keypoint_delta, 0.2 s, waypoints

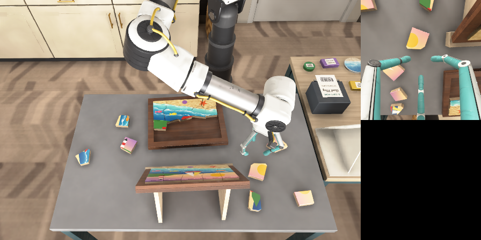R 242 852 458, 0 100 1, -86 -1 51, 59, tips 0 -36 200, 31 18 200, -31 18 200. Base. Camera 1734, -1 83 56, 100 2 0

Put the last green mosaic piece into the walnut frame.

R519500462513499510492500486t500501500i500500500m500500500 B500500500
